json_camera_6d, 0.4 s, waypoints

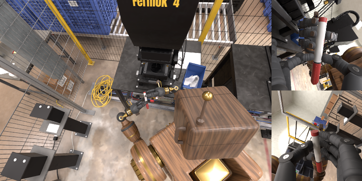R 82 39 1009, -96 24 -11, -12 -3 99, 13, tips 0 -17 145, 23 13 146, 0 14 146, -23 15 147. L 89 83 1014, 85 -52 3, 5 2 -100, 13, tips 0 18 129, 23 -91 139, 0 -12 131, -23 -90 138. Camera 1161, -11 -41 -90
{"right": {"position": [0.082, 0.039, 1.009], "rotation": [-0.239, -0.969, -0.062, -0.121, -0.033, 0.992], "gripper": 0.013, "thumb": [0.000, -0.017, 0.145], "index": [0.023, 0.013, 0.146], "middle": [0.000, 0.014, 0.146], "ring": [-0.023, 0.015, 0.147]}, "left": {"position": [0.089, 0.083, 1.014], "rotation": [-0.522, -0.852, -0.047, 0.050, 0.024, -0.998], "gripper": 0.013, "thumb": [0.000, 0.018, 0.129], "index": [0.023, -0.091, 0.139], "middle": [0.000, -0.012, 0.131], "ring": [-0.023, -0.090, 0.138]}}

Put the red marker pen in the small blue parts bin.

{"right": {"position": [0.081, 0.038, 1.010], "rotation": [-0.240, -0.969, -0.062, -0.122, -0.033, 0.992], "gripper": 0.000, "thumb": [0.000, -0.011, 0.143], "index": [0.023, 0.010, 0.145], "middle": [0.000, 0.010, 0.145], "ring": [-0.023, 0.012, 0.146]}, "left": {"position": [0.087, 0.083, 1.014], "rotation": [-0.523, -0.851, -0.046, 0.050, 0.024, -0.998], "gripper": 0.000, "thumb": [0.000, 0.016, 0.128], "index": [0.023, -0.091, 0.139], "middle": [0.000, -0.008, 0.129], "ring": [-0.023, -0.090, 0.139]}}
